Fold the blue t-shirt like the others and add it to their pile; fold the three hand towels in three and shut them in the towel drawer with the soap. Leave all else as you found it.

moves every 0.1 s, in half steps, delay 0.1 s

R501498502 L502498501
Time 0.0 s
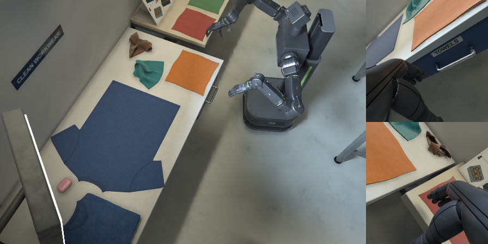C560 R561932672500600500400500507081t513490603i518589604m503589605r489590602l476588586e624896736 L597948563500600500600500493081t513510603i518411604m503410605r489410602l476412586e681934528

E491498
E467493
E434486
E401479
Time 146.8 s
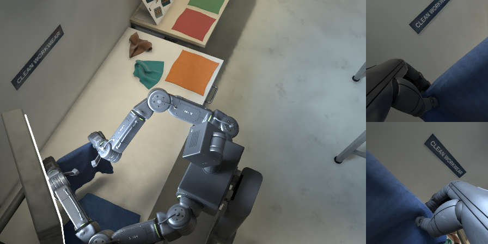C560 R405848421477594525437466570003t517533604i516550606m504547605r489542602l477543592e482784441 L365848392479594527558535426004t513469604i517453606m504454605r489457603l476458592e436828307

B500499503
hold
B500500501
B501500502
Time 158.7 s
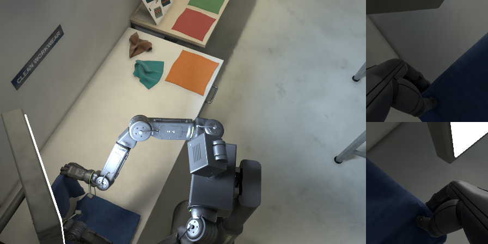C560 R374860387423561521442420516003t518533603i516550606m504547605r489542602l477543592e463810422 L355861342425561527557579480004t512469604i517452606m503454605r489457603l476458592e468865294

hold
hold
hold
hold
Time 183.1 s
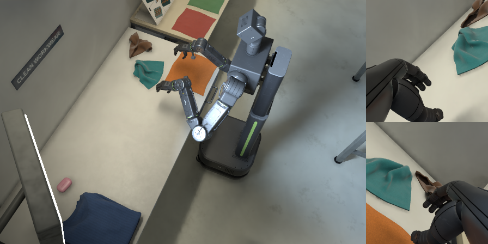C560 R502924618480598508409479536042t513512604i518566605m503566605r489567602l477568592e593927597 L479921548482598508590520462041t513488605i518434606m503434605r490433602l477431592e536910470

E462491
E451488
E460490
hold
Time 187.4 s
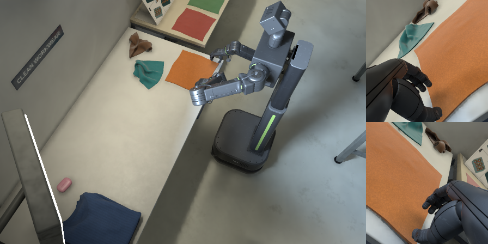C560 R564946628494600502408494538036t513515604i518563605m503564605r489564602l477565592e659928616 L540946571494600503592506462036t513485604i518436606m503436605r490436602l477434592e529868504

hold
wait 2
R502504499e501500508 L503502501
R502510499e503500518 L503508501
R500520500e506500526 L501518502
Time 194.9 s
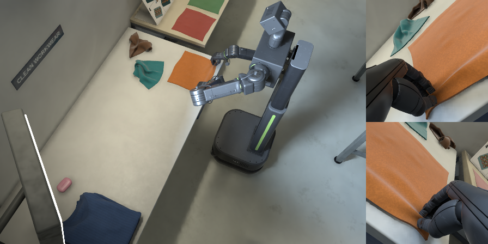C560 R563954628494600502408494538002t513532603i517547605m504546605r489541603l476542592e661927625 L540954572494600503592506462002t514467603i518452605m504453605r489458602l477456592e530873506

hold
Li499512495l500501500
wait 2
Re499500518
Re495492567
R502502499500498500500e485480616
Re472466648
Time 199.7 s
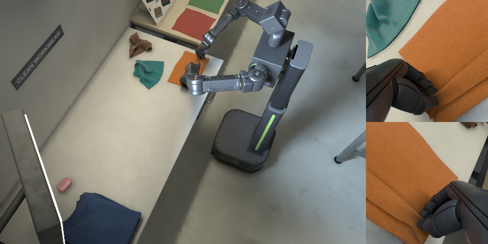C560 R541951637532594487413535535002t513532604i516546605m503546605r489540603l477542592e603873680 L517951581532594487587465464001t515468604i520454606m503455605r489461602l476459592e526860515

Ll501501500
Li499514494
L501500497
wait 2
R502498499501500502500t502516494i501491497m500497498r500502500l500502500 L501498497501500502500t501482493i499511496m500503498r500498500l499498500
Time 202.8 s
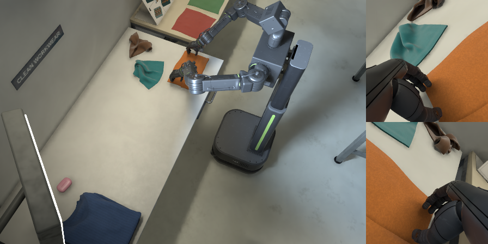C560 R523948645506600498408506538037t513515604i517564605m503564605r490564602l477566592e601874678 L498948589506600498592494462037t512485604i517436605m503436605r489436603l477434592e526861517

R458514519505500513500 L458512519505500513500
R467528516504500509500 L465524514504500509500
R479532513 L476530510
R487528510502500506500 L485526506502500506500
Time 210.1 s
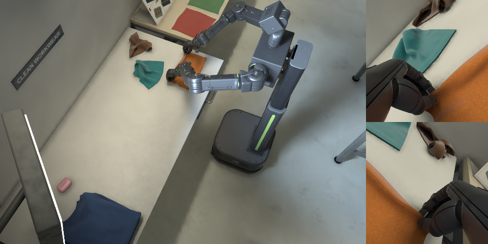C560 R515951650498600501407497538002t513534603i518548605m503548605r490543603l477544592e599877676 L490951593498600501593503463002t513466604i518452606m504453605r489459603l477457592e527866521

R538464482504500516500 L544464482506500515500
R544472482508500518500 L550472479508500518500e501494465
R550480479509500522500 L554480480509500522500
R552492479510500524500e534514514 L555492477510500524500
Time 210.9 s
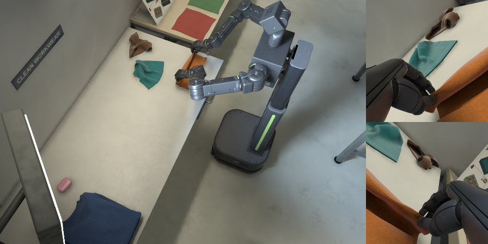C560 R528944644478597509410476537001t513534603i518548605m503548605r490543603l477544592e609879681 L504944588477597509590524464001t513466603i518451606m503453605r489459603l477457592e528867511

R536530487505500513500 L536528483505500513500
R526526489 L529524486
R518520492502500506500 L520518490502500506500
R510512494 L512512493502500504500
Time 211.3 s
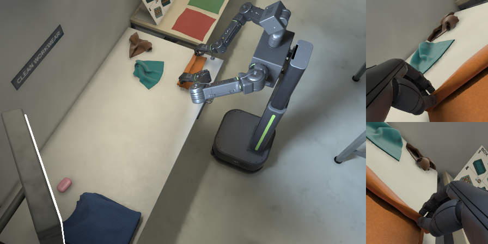C560 R533949642470595512412468536001t513534603i518548605m503548605r490543603l477543592e613884681 L510948585470595512588532465001t513466603i518451606m503453605r489459603l477457592e529873510

L507506497
L504502498
R502500499
hold
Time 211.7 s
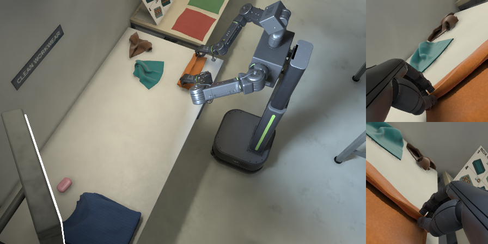C560 R534950642469594513413467536001t513534603i518548605m503548605r490543603l477543592e614886680 L511950585469594513587534465001t514466603i518451606m503453605r489459603l477457592e530874510

hold
R502500499499500498500t501514494i499491496m500497498r500502500l499502500 L502498499499500498500t501486494i499511496m500504498r500497500l499498500
R502498499498500496500t500499499i500503499m500506500r499512501l498510501 L502498499498500496500t500500499i500499499m500494500r500492500l498492501e496490506
R501498502497500493500t499483501i500515500m500515500r500520500l499522501 L502498499497500493500t499517501i500485500m500483500r499477500l498479501
R501496502495500489500t499476501i500519500m500518500r500522500l501522500 L504498498495500489500t499523501i500481500r500476500l500478500
R501496502494500485500t499478501i500516500m500515500r501514499l501514499 L504498498493500483500t499522501i500483500m500485500
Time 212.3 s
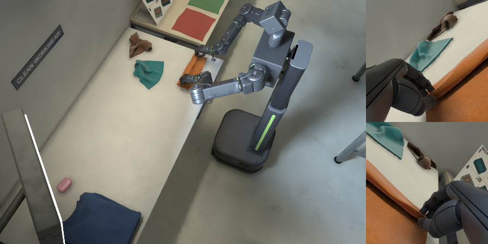C560 R534950642471595512412468536010t513531603i518552605m503554605r489553603l475554593e614885681 L511950585470595512588532465009t513469603i518448606m503446605r489450603l475448593e529873510

R500496500492498482500t500489500i500508500r500508499l502508499 L506498498492502482500t500512500i500492499r501492499l501491499
R500496500491498482500m500503500e487476505 L504498498492502480500t500504500m500496500l501495499
R502496499491500482500 L502496499492502482500
R502496499495500487500 L502498499494500485500
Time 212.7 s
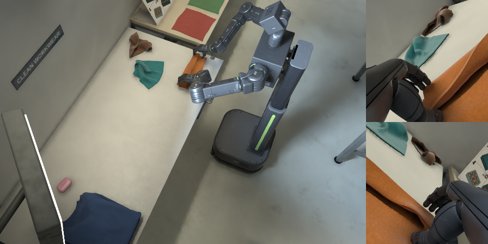C560 R534950642479597508410478537045t512511604i518568605m503568605r490568602l477570592e612883681 L512950584479597508590522463045t512490604i518432605m503432605r489432602l476431592e529871510

R500498500496500491500 L502496499498500490500
R500498500498500494500
hold
hold
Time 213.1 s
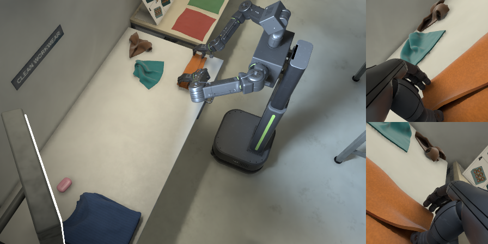C560 R534950642485599505409484537046t512510604i518568605m503569605r489569602l477571592e611881682 L512950584486599506591515462046t512490604i518431605m503432605r489432602l477429592e528869510

L502500499
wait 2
R504498498501500502500t500506500i500495500m500495500r500495500l500496500 L502500499499500503500t500494500i500505500m500505500r500505500l500506500
R504500498502500506500 L504500498500500506500
R506502498504500509500i500495500m500495500r500495500 L504502498502500510500t500494500i500505500m500505500r500505500l500506500
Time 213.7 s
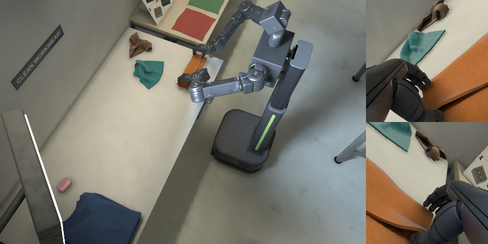C560 R534950642486599505409485537044t513512604i518568605m503568605r489568602l477570592e611880682 L512950584486599506591515462044t512489604i518432605m503433605r489432602l477431592e528869510

R505502496507500512500t500504500i500495500m500495500r500495500l500497500 L506502498505500513500t500496500i500504500m500505500r500505500l500506500
R505502496507500512500t500503500i500495500m500495500r500495500l500497500 L506502498505500513500t500496500i500504500m500505500r500505500l500506500
R505502496505500511500t500503500i500495500m500495500r500495500l500497500 L506502498505500511500t500496500i500504500m500505500r500505500l500506500
R505502496503500507500t500503500i500495500m500495500r500495500l500497500 Lt500496500i500504500m500505500r500505500l500505500
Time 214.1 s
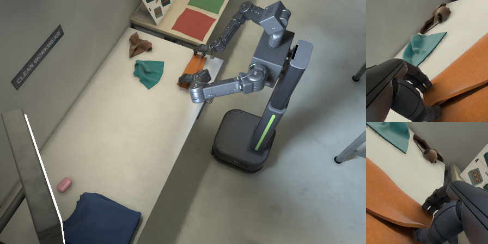C560 R535950642481598508410479537031t513517604i518561605m503561605r489561602l477565592e612882681 L512950584480598508590521463031t513482604i518439605m503440605r489439602l477439592e529871509

R504500498t500504500i500495500m500495500r500495500l500497500 Lt500496500i500504500m500505500r500505500l500505500
Ri500495500m500495500r500495500l500497500 Lt500496500i500504500m500505500r500505500l500505500
Rt500504500i500495500m500495500r500495500l500496500 Lt500496500i500504500m500505500r500505500l500505500
Rt500504500i500495500m500495500r500495500l500496500 Lt500496500i500504500m500505500r500505500l500505500
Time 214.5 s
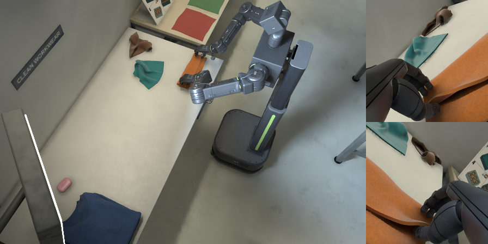C560 R535950642478597509410476537021t513521604i518554605m503554605r489555602l477561592e613883681 L512951584478597509590524463020t513478605i518444605m503446605r489446602l476446592e529872509

Rt500504500i500495500m500495500r500495500l500496500 Lt500495500i500504500m500505500r500505500l500505500
Rt500504500i500495500m500495500r500495500l500495500 Lt500495500i500504500m500506500r500505500l501505500
Rt500504500i500495500m500495500r500495500l500495500 Lt500495500i500504500m500506500r500505500l501505500
Rt500504500i500494500m500495500r500495500l500494500 Lt500495500i500504500m500506500r500505500l500505500
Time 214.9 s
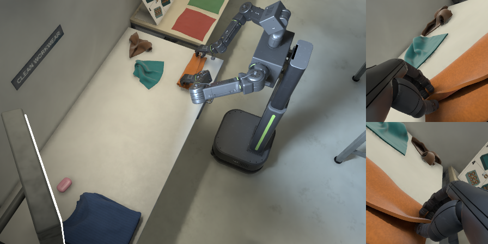C560 R535950642477597509410476537011t513526604i518548606m503548605r489549602l477556592e613883681 L513951584478597509590524463010t513472605i518448605m503452606r489452602l476452592e529872509

Rt500504500i500494500m500495500r500495500l500494500 Lt500495500i500504500m500506500r500505500l500505500
Rt500504500i500494499m500495500r500495500l500494500 Lt500495500i500505500m500506500r500505500l500505500
Rt500505500i500494498m500494500r500494500l500494500 Lt500493499i500505500m500505499r500506500
Rt500506500l500494500 Lt500491499i500506500
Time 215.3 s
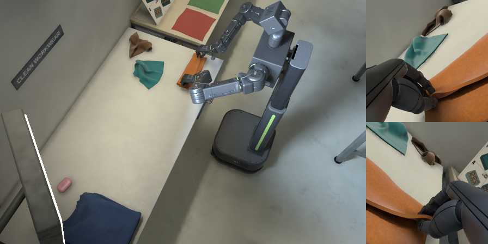C560 R535950642477597509410476537002t513529605i518543606m503543606r489542602l477549592e613883681 L512951584478597509590524463002t512470605i518452606m503458607r489458602l477458592e529872509

Rl500494500 Lt500495499i500507499
Rt501511497i499494498m501496498l500495499 Li500508498
Rt502519493i498490496m501493496 Lt501487497i499507498m501506498
Rt503526489i498486494m501491495 Lt502478493i498509496m501508496
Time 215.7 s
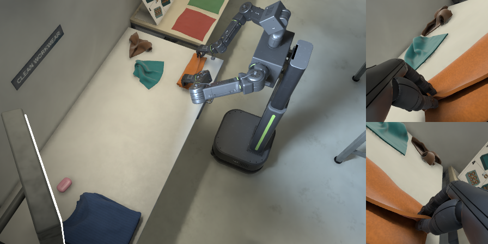C560 R535950642478597509410476537000t513529606i518542605m503541607r489538602l477541592e613883681 L512951584478597509590524463002t512471606i518456606m503458607r489462602l477460592e529872509

Rm501491495 Lt503470489i498512495m502510495
Rt503525489i499486494 Lt503470488i499514494m502510494
hold
hold
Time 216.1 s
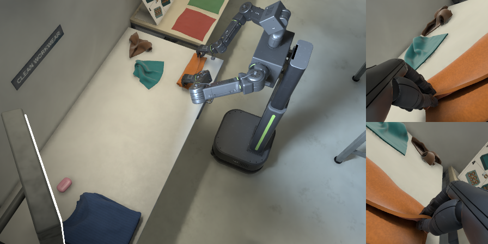C560 R535950642478597509410476537000t512530605i516541605m503541607r489538602l477540591e613883681 L512951584478597509590524463000t514468606i519456606m507457608r489462602l477460592e529872509

Lt500471488i493512495
hold
hold
Li498515494
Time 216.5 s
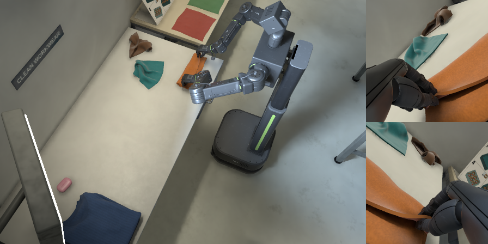C560 R535950642478597509410476537000t513530605i518540605m504541607r489538602l477540591e613883681 L512951584478597509590524463000t514468606i519455606m508457608r489462602l477460592e529872509

hold
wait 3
R504498498 L504500498501500502500
R507500497501500502500 L507500497e499498503
R515500494502500504500 L515500494502500504500e501502502
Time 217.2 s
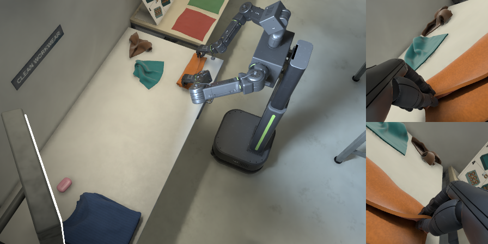C560 R535950642477597509410476537000t513530605i518540605m504541607r489538602l477540591e613883681 L513951584477597509590525463000t513468606i516456606m507457608r489462602l477460592e529872509

R522502491502500506500 L522500491502500506500e501504497
R525500488503500507500 L526500489502500506500e503510497
R525500488 L527502487504500505500e504512494
R521498489502500506500 L521502489504500505500
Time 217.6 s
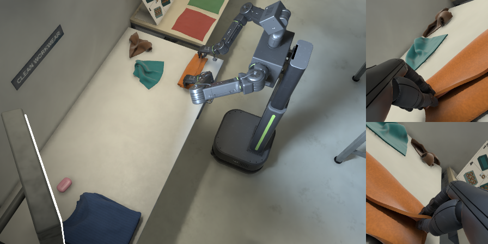C560 R538951640475596510411473536000t513530605i518540605m504541607r489538602l477540591e614884681 L516951583475596510589527463000t513468606i516456606m507457608r489462602l477460592e529873509

R518500491 L516502491
hold
R507500495
L504500498
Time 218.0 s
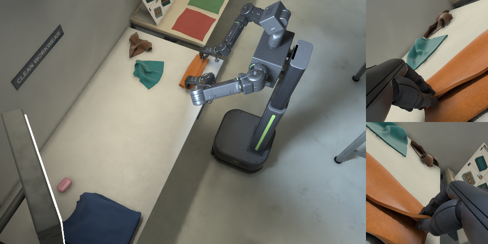C560 R540951639473596511411471536000t513530605i518540605m504541607r489538602l477540591e615886682 L518951582473596512588529464000t513468606i516456606m507457608r489462602l477460592e530874508

hold
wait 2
R502498499t502521491i499490495m500494496r500503500l499502501 L502498499t502475490i500512495m497509495r500497500l499498501
R503498501499500498500t501507497i500505501m499506499r499511501l497510502 L502498499499500498500t501492496i501496500m496498497r499490501l498491502
R505498502498500494500t500489499i500519501m499517500r499523501l499523501 L503498497498500494500t500512498i501484500m497484498r499480501l499478501
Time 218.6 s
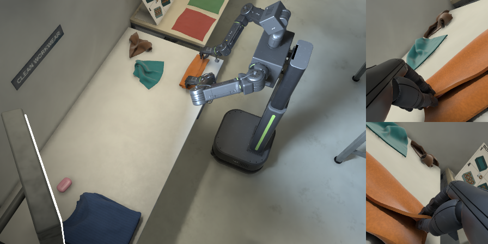C560 R541951639473596511411471536000t513530605i518541605m504541607r489539602l476540592e616886681 L518951582473596512588529464000t513468606i516456606m507457608r489462602l477460592e530874508

R505496502496500491500t500482499i500523500m500519499r500521500l501524500 L505496496496500491500t500519499i501481500m499482499r499477501l500477500
R507496501495500489500t500480500i499521499r501513499 L507494495493500488500t500522499i501482499m499484499r500485499l501484499
R508494499495500487500t500489500i499511499m501511499r501509499l502508499 L510492494492500486500t500512499i501491499m499489499r501491499l502494499
R516494496494500485500t500497500i500503500l501503499 L518490491491500484500m499495499r501495499l501496499
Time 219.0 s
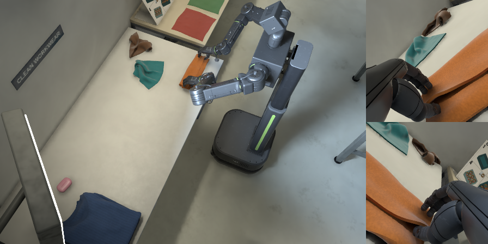C560 R541951639477597510410475537032t513516604i518562605m503559606r489561603l476565593e616885682 L518951581477597510590525463032t513483605i517437606m504439606r488439603l476436593e530873508

R525492492493500483500m500504500 L526488489493500483500l501497499
R530490490493500483500 L530484488493500483500t500500501
R530486490493500483500e501480508 L530482490494500485500e496478495
R522484491495500487500e497478508 L522482491495500487500
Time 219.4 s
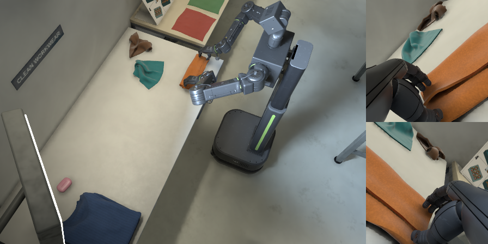C560 R544950638485599506409484537040t513513604i518566605m503566605r489566602l477568592e616883683 L522949580485599506591516462041t513488604i518434605m503435605r489434602l477432592e529871506

R513480495495500489500e494478507 L511480495495500489500
R506472498497500493500 L504476498496500491500
R504466498497500493500 L502470499497500493500
R501462497498498494500 L500466500
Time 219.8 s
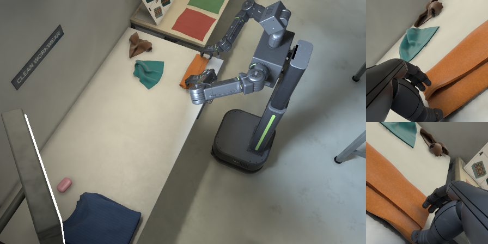C560 R547947637491600503408491538040t513513604i518565605m503566605r489566602l477568592e616880684 L524947579492600503592509462041t513487605i518434605m503435605r489434602l477432592e529867506

R501464497498500494500 L502464499498500496500
R501470497 L500470500498500496500
R502476499 L502476499
R502484499
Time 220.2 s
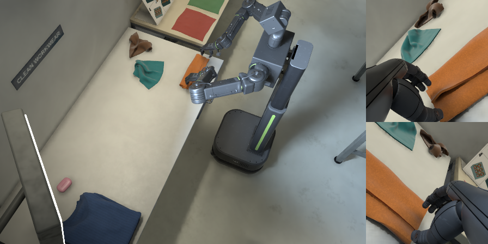C560 R547942637494600502408494538040t513513604i518565605m503566605r489566602l477568592e616877685 L524941579494600502592506462041t513487605i518434605m503435605r489434602l477432592e528864504

hold
L502496499
hold
hold
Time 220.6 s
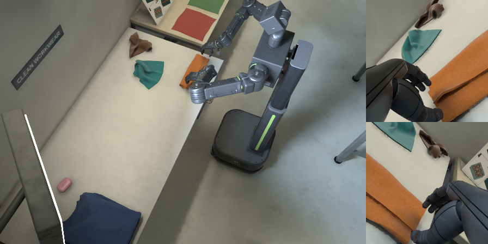C560 R547940637495600502408494538040t513513604i518565605m503566605r489566602l477568592e616876686 L525940579495600502592505462041t513487605i518434605m503435605r489434602l477432592e528863504

B502504500
B508514500
B516528500
B522539501
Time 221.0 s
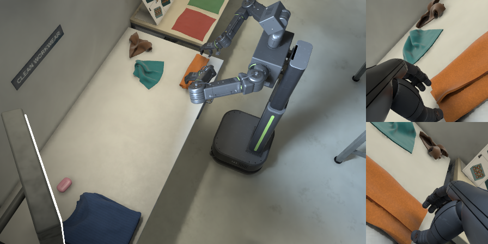C560 R545940635494600501408494538040t513513604i518565605m503566605r489566602l477568592e614876684 L522939577495600501592505462041t513487605i518434605m503435605r489434602l477432592e526863502

B525545501
B524544501
R505498502500500500500 B520537500
B514524500
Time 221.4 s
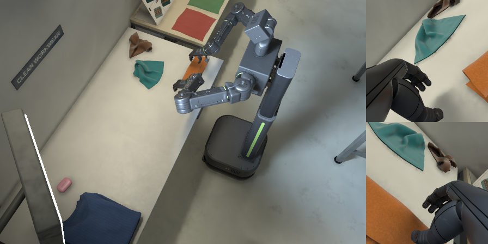C560 R526940620495600502407495538040t513513604i518565605m503566605r489566602l477568592e597876671 L504940562496600502593505462041t513487605i518434605m503435605r489434602l477432592e510863489

hold
hold
hold
hold
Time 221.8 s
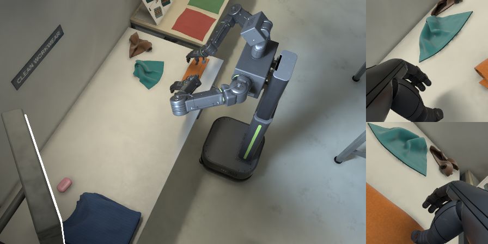C560 R524940619495600502408494538040t513513604i518565605m503566605r489566602l477568592e592876667 L501939560495600502592505462041t513487605i518434605m503435605r489434602l477432592e505863485

hold
hold
hold
hold
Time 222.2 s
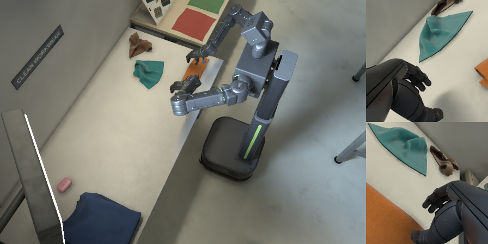C560 R523940618495600502407495538040t513513604i518565605m503566605r489566602l477568592e592876667 L501940560495600502592505462041t513487605i518434605m503435605r489434602l477432592e505863485

R503498501t500501500i500499500m500499500r500499500l500499500 L503498501t500499499r500501500
R492496501500498500500t500504500i500498500r500498500l500498500 L492494501500502500500t500496499i500501500l500502500
R477492503500496500500t500509499i499495499m500498499 L478490505500506500500t500490499i500505500m500502500
R455484506500490500500t499500500i500499500m500499500 L455484512500512500500t500498500i500502500m501500500l500501500
